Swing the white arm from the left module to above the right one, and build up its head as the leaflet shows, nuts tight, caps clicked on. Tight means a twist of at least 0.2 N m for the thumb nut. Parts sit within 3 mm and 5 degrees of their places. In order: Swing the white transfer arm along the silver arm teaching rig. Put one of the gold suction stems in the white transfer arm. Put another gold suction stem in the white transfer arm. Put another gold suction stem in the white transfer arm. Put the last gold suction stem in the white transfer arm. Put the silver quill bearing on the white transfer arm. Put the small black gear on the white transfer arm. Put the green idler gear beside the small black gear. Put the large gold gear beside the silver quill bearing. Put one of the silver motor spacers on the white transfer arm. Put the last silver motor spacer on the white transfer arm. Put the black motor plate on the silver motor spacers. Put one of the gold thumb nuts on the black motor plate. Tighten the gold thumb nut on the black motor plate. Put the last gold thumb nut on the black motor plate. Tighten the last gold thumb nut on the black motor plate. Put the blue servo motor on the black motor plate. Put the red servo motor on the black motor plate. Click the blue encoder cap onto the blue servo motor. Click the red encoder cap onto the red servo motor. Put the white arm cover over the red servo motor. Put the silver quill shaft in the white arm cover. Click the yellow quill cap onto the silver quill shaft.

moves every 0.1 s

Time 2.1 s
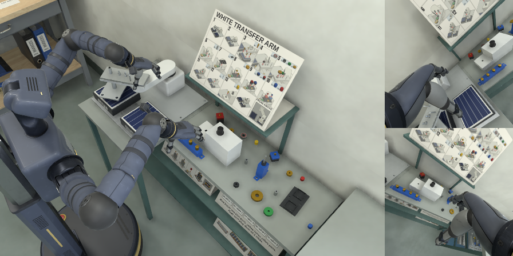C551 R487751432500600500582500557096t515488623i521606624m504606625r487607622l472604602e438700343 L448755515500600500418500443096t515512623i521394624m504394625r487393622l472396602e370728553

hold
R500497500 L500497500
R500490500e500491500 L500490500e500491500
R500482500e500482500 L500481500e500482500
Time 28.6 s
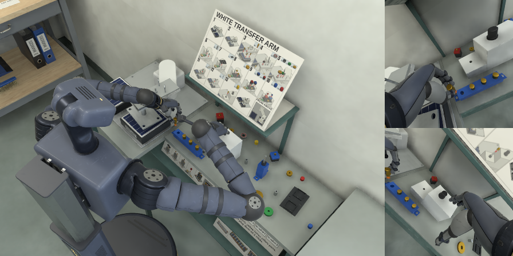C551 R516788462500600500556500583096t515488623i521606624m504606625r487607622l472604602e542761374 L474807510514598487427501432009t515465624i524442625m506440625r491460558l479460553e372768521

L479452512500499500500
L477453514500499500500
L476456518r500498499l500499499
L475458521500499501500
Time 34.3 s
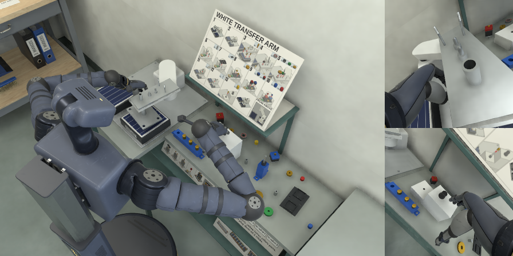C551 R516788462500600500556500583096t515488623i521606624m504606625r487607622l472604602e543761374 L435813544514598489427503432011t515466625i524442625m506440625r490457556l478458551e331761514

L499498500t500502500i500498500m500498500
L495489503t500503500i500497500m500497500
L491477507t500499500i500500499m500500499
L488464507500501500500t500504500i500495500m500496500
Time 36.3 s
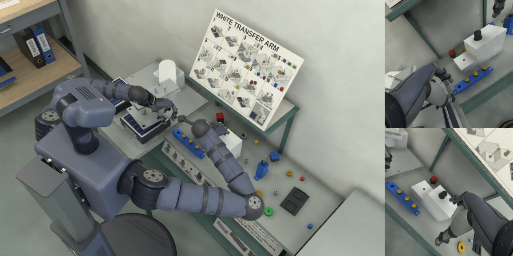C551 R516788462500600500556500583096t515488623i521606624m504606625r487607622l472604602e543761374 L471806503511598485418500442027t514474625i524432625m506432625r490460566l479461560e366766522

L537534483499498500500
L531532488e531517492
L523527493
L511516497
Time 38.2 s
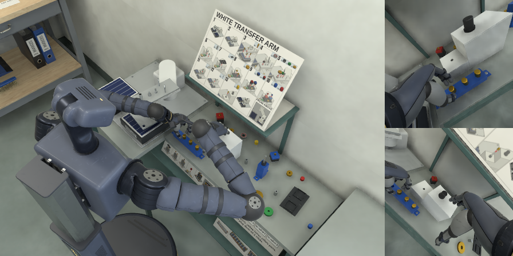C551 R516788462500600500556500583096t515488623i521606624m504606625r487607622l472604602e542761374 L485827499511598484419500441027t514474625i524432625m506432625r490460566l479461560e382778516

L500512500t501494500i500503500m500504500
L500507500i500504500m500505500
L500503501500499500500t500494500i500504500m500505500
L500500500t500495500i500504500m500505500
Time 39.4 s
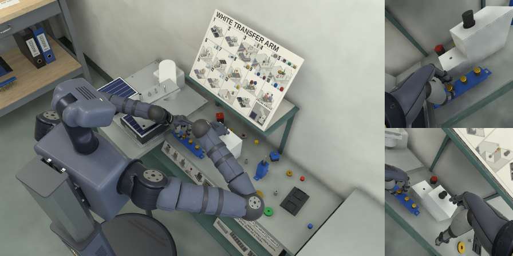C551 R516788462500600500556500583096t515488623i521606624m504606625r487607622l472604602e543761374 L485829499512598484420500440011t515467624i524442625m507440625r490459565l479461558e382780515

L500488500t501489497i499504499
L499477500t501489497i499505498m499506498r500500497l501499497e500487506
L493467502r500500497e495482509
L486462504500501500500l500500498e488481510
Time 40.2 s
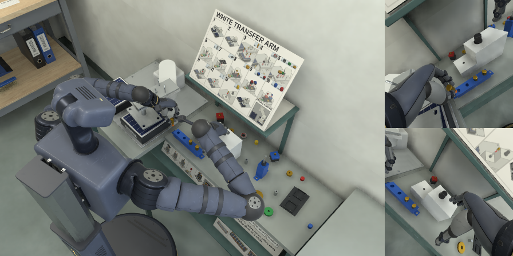C551 R516788462500600500556500583096t515488623i521606624m504606625r487607622l472604602e543761374 L470801504512598485419501442009t515466624i524443625m506440625r491459558l479460553e370766522

L464463512500502500500e464477503
L464464512500503500500m500509496r499499499l500499499e461477501
L462465513500503500500
L461466513500503501500
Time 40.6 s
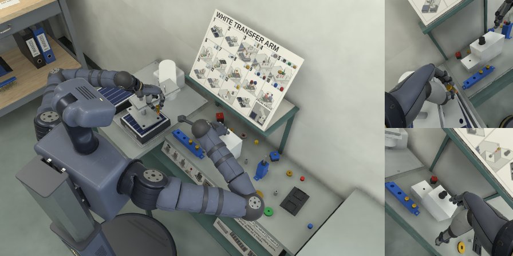C551 R516788462500600500556500583096t515488623i521606624m504606625r487607622l472604602e542761374 L454786509512598485417502445009t515466624i524443625m506441625r490458557l478458551e353756523

L459470514500503501500r500499499
L457475515500503500500
L454481518
L453487520
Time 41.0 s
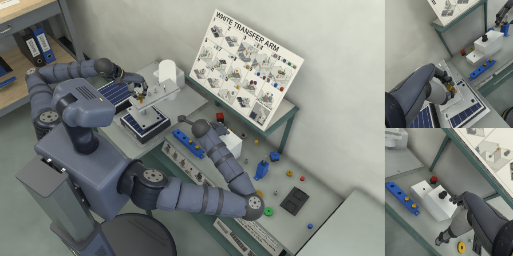C551 R516788462500600500556500583096t515488623i521606624m504606625r487607622l472604602e542761374 L436776517512598485415502447009t515466624i524443625m506441625r490457556l478458551e333750517

L454496523499498500500
L456505526500496500500t500488496i499505498m500508496
L461516528500493500500t500491497i499504498m500507497
L468527527500492501500
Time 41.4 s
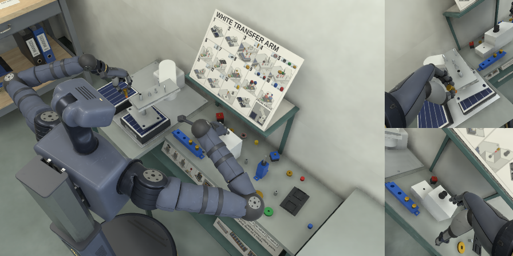C551 R516788462500600500556500583096t515488623i521606624m504606625r487607622l472604602e543761374 L418780528513598486419502441010t515467624i524443625m506441625r490457556l478458551e315746506

L481539523501492501500t500490497i499504499
L494545517501492500500
L505544506501494500500t500489497
L511538497501496500500t500487496i499505498m499508497
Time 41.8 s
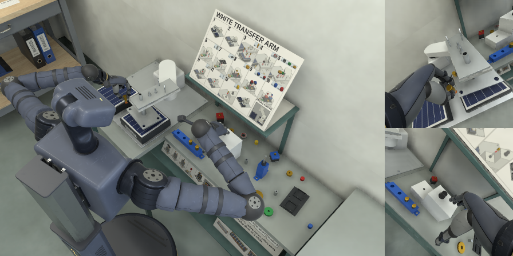C551 R516788462500600500556500583096t515488623i521606624m504606625r487607622l472604602e542761374 L416798534514598488425502434010t515467624i524443625m506441625r490457556l478458551e313749503

L510526495t501485495i499506498m499508496
L505515497t501487496i499505498e503502503
L501507499500499500500t500490497i499503499m500506497
hold
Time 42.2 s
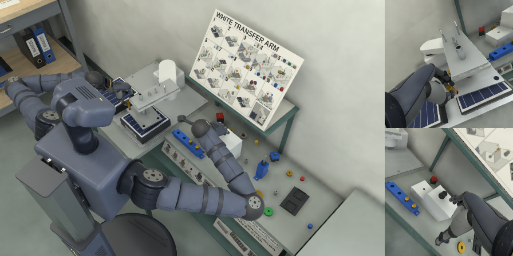C551 R516788462500600500556500583096t515488623i521606624m504606625r487607622l472604602e542761374 L418804533514598489427503432010t515467624i524443625m505441625r490457556l478458551e315751505

L500500499
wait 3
L500502501
L500505502
L500506501
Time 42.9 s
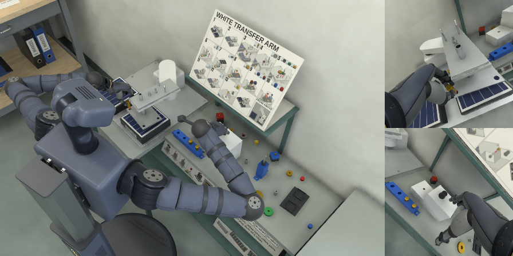C551 R516788462500600500556500583096t515488623i521606624m504606625r487607622l472604602e542761374 L418805533514598489427503432010t515467624i524443625m506441625r490457556l478458551e315751505

L500505501
L500504500
L500504499
L500504499
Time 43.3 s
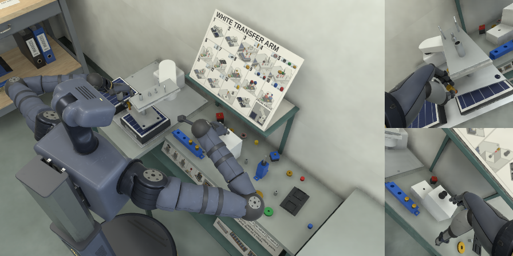C551 R516788462500600500556500583096t515488623i521606624m504606625r487607622l472604602e542761374 L418808533514598489427503432010t515467624i524443625m506441625r490457556l478458551e315752505

L500504500
L500503500
L500502500
hold
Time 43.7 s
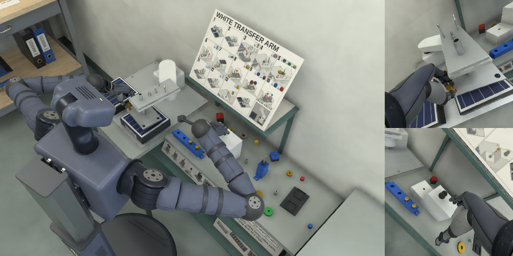C551 R516788462500600500556500583096t515488623i521606624m504606625r487607622l472604602e542761374 L418809533514598489427503432010t515467624i524443625m506441625r490457556l478458551e315752505

hold
hold
L500505499
L500510499
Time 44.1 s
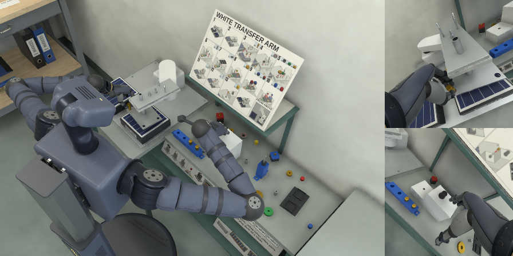C551 R516788462500600500556500583096t515488623i521606624m504606625r487607622l472604602e542761374 L418811533514598489427503432010t515467624i524443625m506441625r490457556l478458551e315752505

L500511499t499490497m500507497
L500507500
L500504500
L500501500
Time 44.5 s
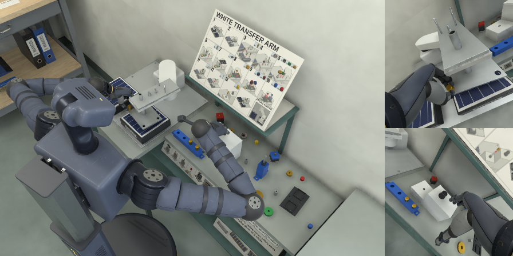C551 R516788462500600500556500583096t515488623i521606624m504606625r487607622l472604602e542761374 L418813533514598489427503432010t515467624i524443625m506441625r490457556l478458551e316753505

hold
hold
Lt499495499i500502500m500504499
Lt500499500i500501500m500501500
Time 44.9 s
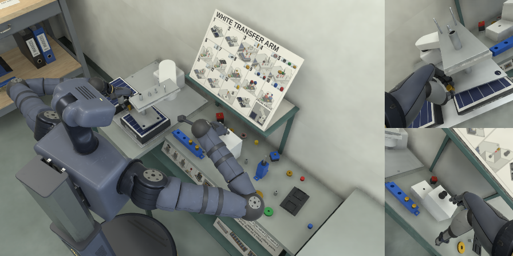C551 R516788462500600500556500583096t515488623i521606624m504606625r487607622l472604602e542761374 L418813533514598489427503432011t514467624i524443625m506440625r490457556l478458551e316753505

Lt500501500i500498500m500499500
L499498500t500502500i500497500m500497500
L496490503t500503500i500496500m500496500
L491482507t500505500i500494500m500495500r500501502l500501501
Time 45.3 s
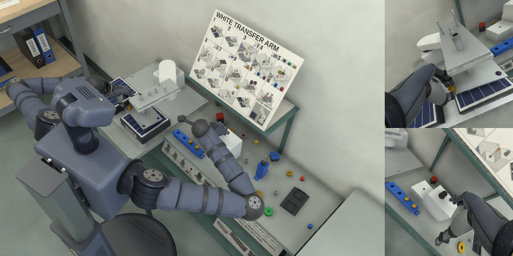C551 R516788462500600500556500583096t515488623i521606624m504606625r487607622l472604602e542761374 L417810534514598489427503432017t514470624i524439625m506437625r490458556l478458551e315753505

L479481516502500500500t500503500i500495500r500503503l500502504
L468485524503500500500t501502500i500496500r500502506l500501503
L462486528504500500500m501499500r500501504l501501505
L463484527505500500500
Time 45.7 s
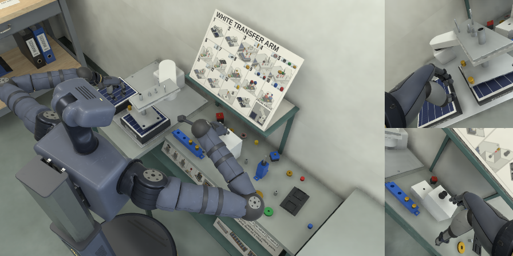C551 R516788462500600500556500583096t515488623i521606624m504606625r487607622l472604602e542761374 L404804544514599494427506432024t515473624i524434625m506434625r490460562l479460556e308746499

L474480518508500500500r500500502l501501504
L488478508511499500500r500500502l500500502
L506483495512499500500r500500502l500500502
L516489487511499500500r500500502
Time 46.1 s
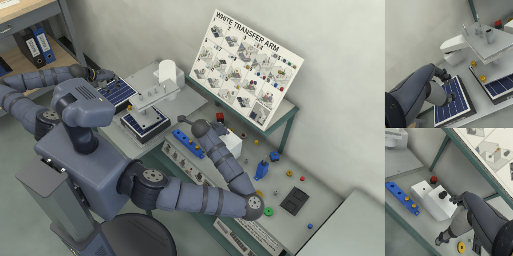C551 R516788462500600500556500583096t515488623i521606624m504606625r487607622l472604602e542761374 L401796546515599509427517433024t515473624i524434625m507434625r490460564l479461559e303742493

L514495489507499500500r500500502
hold
hold
hold
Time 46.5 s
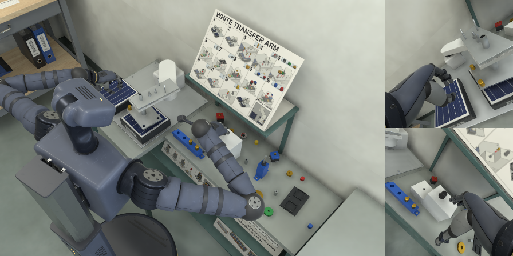C551 R516788462500600500556500583096t515488623i521606624m504606625r487607622l472604602e542761374 L404795545515598513428520433024t515473624i524434625m507434625r490460566l479461560e304743494

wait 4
L500501499
hold
L500500500
hold
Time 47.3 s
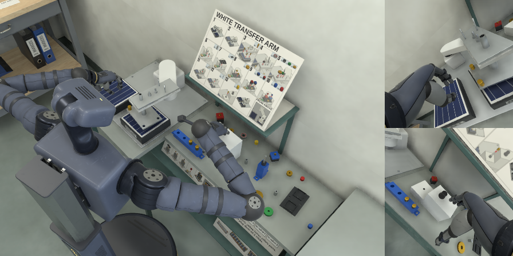C551 R516788462500600500556500583096t515488623i521606624m504606625r487607622l472604602e542761374 L404795545515598513428520433024t515473624i524434625m507434625r490460566l479461560e304743494

B500500504
B500500517
B500500534
R498500501 L498500500 B500500550
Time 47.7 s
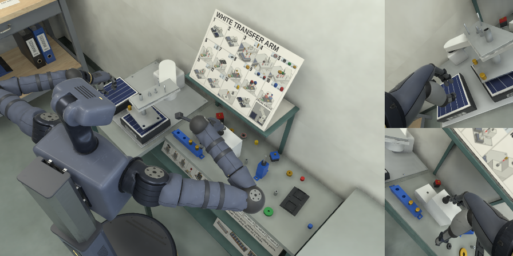C551 R512788469500600500550500586096t515488623i521606624m504606625r487607622l472604602e543761380 L394795544513598514433520429024t515473624i524434625m507434625r490460566l479461560e299743489

B500500560
R499499501 L498500500 B500500567
B500500568
R500500500 B500500564
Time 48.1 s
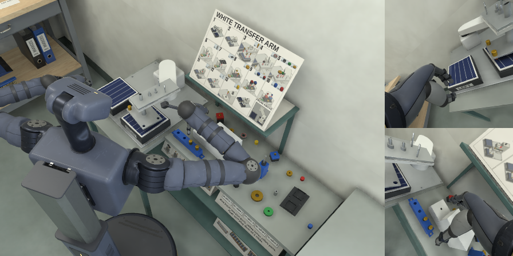C551 R495788489500600500532500595096t515488623i521606624m504606625r487607622l472604602e544761407 L365795539511598517448520417024t515473624i524434625m507434625r490460566l479461560e284742467

B500500554
B500500541
R501500499 B500500524
R502500499 L502500500
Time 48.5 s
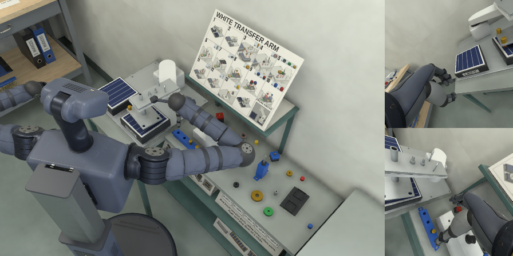C551 R485788497500600500522500598096t515488623i521606624m504606625r487607622l472604602e542761425 L350795534509598518457520412024t515473624i524434625m507434625r490460566l479461560e276742450

R503500499 L503500500
hold
hold
hold
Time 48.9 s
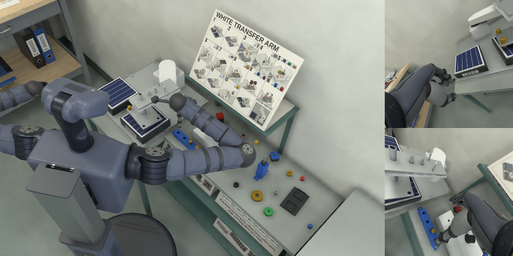C551 R486788497500600500522500597096t515488623i521606624m504606625r487607622l472604602e542761424 L351795534509598518457520412024t515473624i524434625m507434625r490460566l479461560e276743451

hold
hold
Ri501500500m501500500r500484501l500495502
Ri502500500r500456492l502471507
Ri502500500m502500500r502438465l506442491
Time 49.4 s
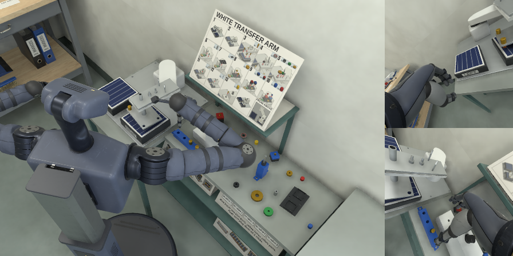C551 R486788497500600500523500597096t515488623i522605624m505606625r487586622l472594606e542761424 L351795534509598518457520412024t515473624i524434625m507434625r490460566l479461560e276743451

Rr503454448l507442463
Rl505469455
Rr501497481l501494468
hold
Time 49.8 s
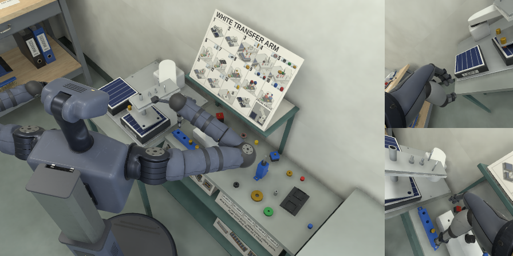C551 R486788497500600500523500597096t515488623i523606624m506606625r490540570l479539564e542761424 L351795534509598518457520412024t515473624i524434625m507434625r490460566l479461560e276743451

Rt500502501i500496501m500498500r500500496l500500495 L501500500t500498500i500503500m500503500
R502499503501504502500t500511501i500486501m500489500 L511498504502504499500t500495500i500505500m500505500
R504500507501510505500t500511501i501486501m500488500 L524495509505510497500i500505500m500505500
R505506509501515506500t500513500i501489500m500488500 L535492513506514496500t500496500i500505500m500505500
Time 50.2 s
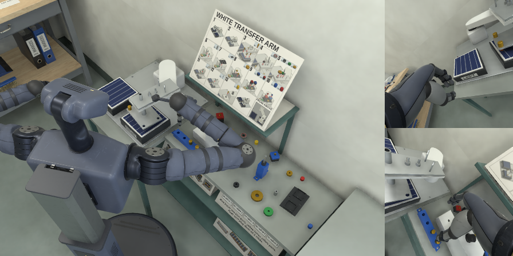C551 R486788498497600501529500596083t515497624i523593626m506597625r490540567l478539559e542761425 L356794536512597520451523416016t515469624i524438625m507438625r490460566l479461560e277744454

R505514510502517505500t500512500i500489500m500488500 L540491516505516497500t500496500i500505500m500505500
R506520509503518505500t500513500i500489500m500488500 L543490517505517497500t500496500i500505500m500505500
R506523508503518505500t500514500i500489500m500488500 L544490518504517496500t500496500i500506500m500506500
R505524505503518504500t500512500i500488500m500488500 L544490517504517496500t500496500i500506500m500506500
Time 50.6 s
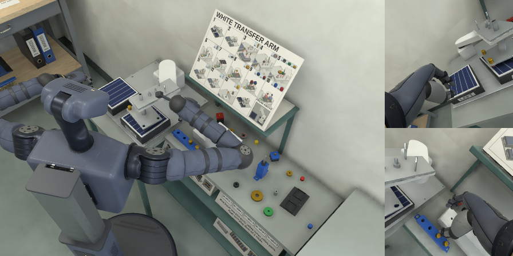C551 R488796503490599506553500585054t515512624i524580626m506582625r490540567l478539559e540766426 L374790543522595522434531432005t515465624i524444626m507444626r490460566l479461560e284751467

R504524502503519503500t500510500i500488500m500488500 L544490517504517496500t500496500i500505500m500505500
R504524496503519503500t500509500i500494500m500489500 L544490518503517496500t500495500
R503523491503518503500t500504500i500496500m500495500 L544490518503517496500t499495500
R502522485503518503500t500503500m500497500 L544489517503518496500t500498499i499502499m500502499e533510533
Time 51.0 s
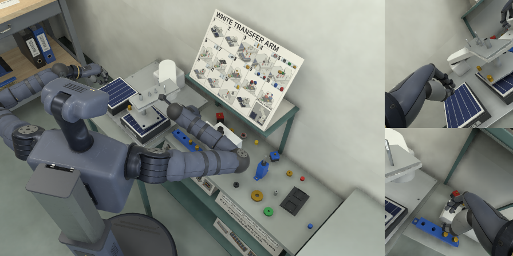C551 R490806502488598514574500567031t515524624i524569626m506569625r490540567l478539559e537773425 L394786550533592519421538452000t515460625i524449626m507449626r490460566l479461560e296757482

R501521481503518503500t500500499i500498500 L543489517503518495500t500494497i499504498m499504498r500500499l500500499e536509532
R500519479504518503500t500508498i499495498m500495498r500501498l500500499 L543490518503517495500t501491496i498505498m499505497r500500497l500500497
R499518478504518502500t500501500i500499500m500499500r500500499l501500500e496512493 L542491518503516495500t500496499i499502499m500502499l501500497
R499517481504516502500t500507499i500497499m500497499r500500499l501500499 L538492516502515494500r500500497
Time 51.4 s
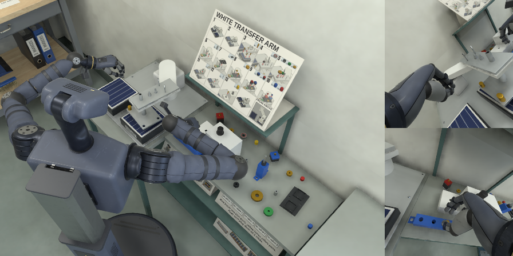C551 R490814493488597523589500545022t515528623i523565625m506566624r490540565l479539559e536779421 L413781557544589512414545475000t515459624i523450625m506450625r490460563l479461557e313762495

R499518486504513501500t501512497i500494498m500495498r500500497l501501498 L531493513502513493500r500499498l500499498
R500513492502508501500t500498501i500502500m500501500r500500501l500500501 L519496507501507495500r500499498
L507498502501502498500
Rm500504502
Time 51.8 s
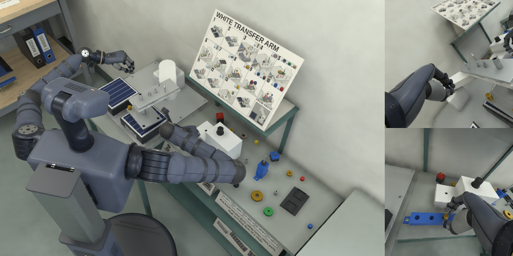C551 R490820490490595528594500533022t515529624i524566625m506566624r490540566l479539559e534782419 L423779560551586508415551487000t515459624i523450625m507450625r490459561l479460555e324765500

hold
hold
hold
L500500501
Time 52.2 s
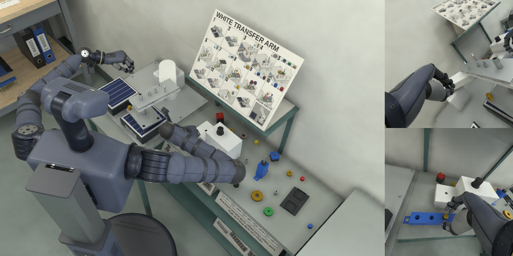C551 R490820490490596528594500533026t515526624i524567625m506567625r490540566l479539560e534782420 L423779560551586508415552487000t515459624i523450625m507450625r490459561l478460555e324765500

R499500500 L499500501
hold
hold
hold
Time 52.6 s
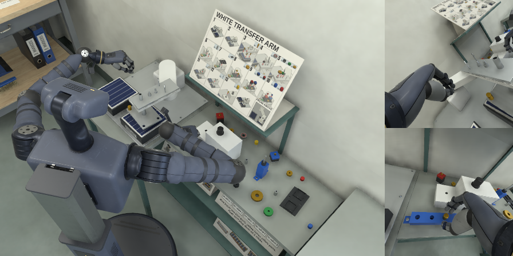C551 R490820490490596528594500533026t515526624i524567625m506567625r490540566l479539560e534782420 L422779561551586508415552487000t515459624i523450625m507450625r490459561l478460555e324765500

R505508501
R510515502
R509517501
R505515501
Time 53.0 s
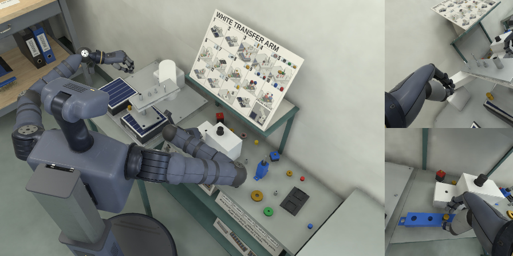C551 R493825490490596528594500533026t515526624i524567625m506567625r490540566l479539560e535782417 L422779560551586508415552487000t515459624i523450625m507450625r490459561l478460555e324765500

R502514501 L500500500
R501512500t500505500i500497500m500496500
R500507500t500506500i500496500m500495500
Rt500506500i500496500m500495500
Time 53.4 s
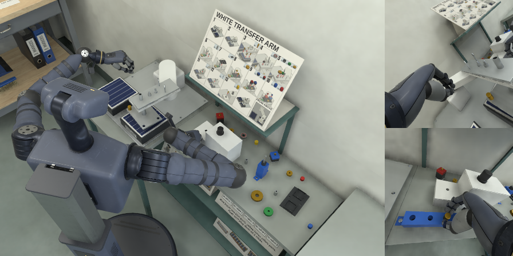C551 R493829491490595528594500533018t515531625i524564625m506563625r490540566l479539560e535783416 L422779560551586508415552487000t515459624i523450625m507450625r490459561l478460555e324765500

Rt500505500i500496500m500495500
Rt500505500i500496500m500495500
Rt500499500i500496500m500495500
Ri500496500m500501500
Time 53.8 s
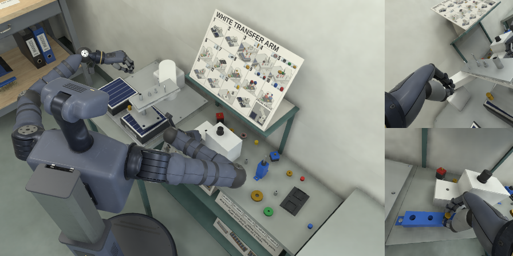C551 R493829491491595528594500533014t515531625i524560625m506560626r490540566l479539560e535783416 L422779560551586508415552487000t515459624i523450625m507450625r490459561l478460555e324765500

Ri500496500
Rt500501499i500495500
R500501499t500506499i500499500m500498500r500500499
Rt501513497i499497499m500495499r500500498l500501498
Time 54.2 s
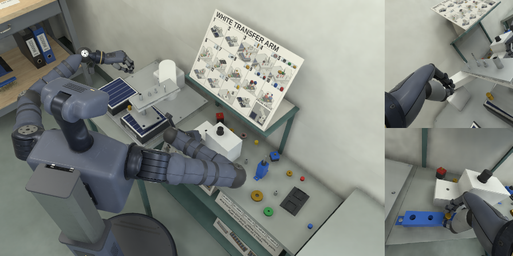C551 R493829491490595528594500533012t515532625i524557626m506560625r490540566l479539560e535783416 L422779560551586508415552487000t515459624i523450625m507450625r490459561l478460555e324765500

R500499499t502518494i498495497m500492497r500500497l501500497
R500490499t501517494i498492496m499491496r500500497l501500497
R499479502500499500500t501514496i499493497m499491497r500500497l501500497e503492506
R496475510500496499500t500510497i499494498m500492497r500500497e502492513
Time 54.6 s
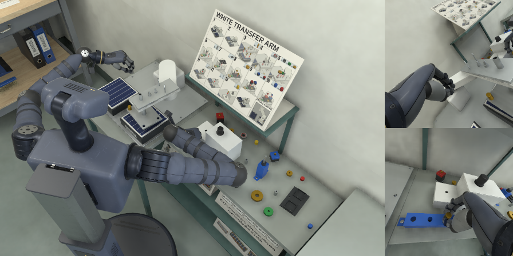C551 R493824491490596528594500534009t516534624i524557625m506560625r490540562l479539556e535782417 L422779560551586508415552487000t515459624i523450625m507450625r490459561l478460555e324765500

R490478519500492499500t500511497r500500497l500500498
R483484528500487499500m500493497r500500497l500500498
R477489532500484499500l500500498
R469490528500483499500r500501497l500501498
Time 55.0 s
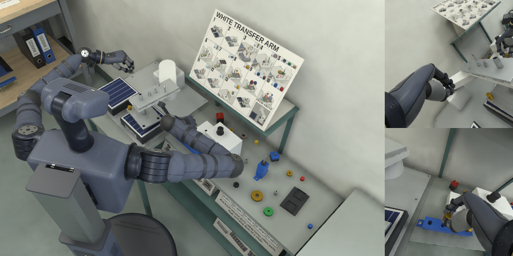C551 R485817503487596525585498552010t515533624i523557625m506559625r491540559l479539553e533781426 L422779561551586508415552487000t515459624i523450625m507450625r490459561l478460555e324765500

R463486521500483500500t501514496m499492497l500501498
R457482512500483500500t500512496m500493497e486500528
R454480505501485500500m500493497r499501499l500501499e484500529
R453479499501487499500e480502530
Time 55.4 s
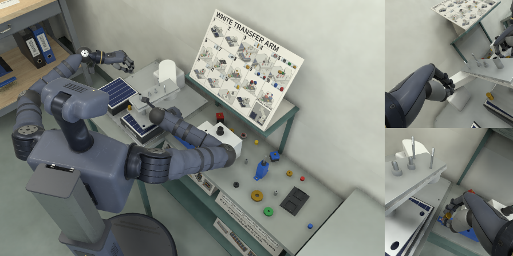C551 R466810508481596522571498571010t516534624i523557625m506560625r490541557l478541551e527782438 L422779561551586508415552487000t515459624i523450625m507450625r490459561l478460555e324765500

R453480496500489500500r499501499l500501499e476503531
R452482493500492500500
R452485492
R456491495500500499500r500502499
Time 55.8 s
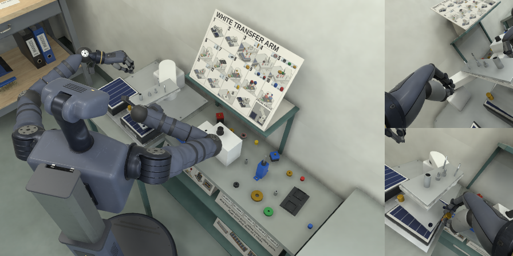C551 R446803505480596520564497577010t515534624i523557625m506560625r490542556l478542551e514785452 L422779561551586508415552487000t515459624i523450625m507450625r490459561l478460555e324765500

R463498499500503499500e468492532
R478504501500503500500e485486521
R493507502e496493507
hold
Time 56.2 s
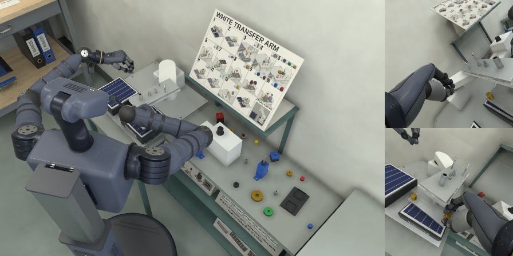C551 R438804506481596520566497575010t515534624i523557625m506560625r490543555l478542551e505782461 L422779561551586508415552487000t515459624i523450625m507450625r490459561l478460555e324765500

hold
hold
R499500500
hold
hold
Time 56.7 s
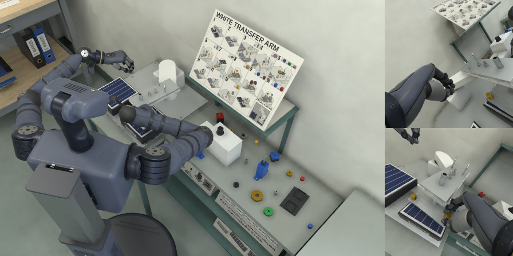C551 R438804506481596520566497575010t515534624i523557625m506560625r490543555l478542551e505782461 L422779561551586508415552487000t515459624i523450625m507450625r490459561l478460555e324765500

R502501499
R503503499
R502503500
R501503500
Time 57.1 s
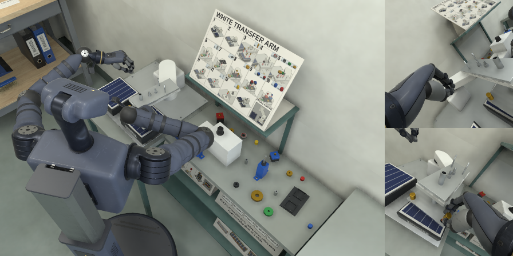C551 R438805506481596520566497575010t515534624i523557625m506560625r490543555l478542551e506783460 L422779561551586508415552487000t515459624i523450625m507450625r490459561l478460555e324765500

R500502500
R500502500
hold
hold
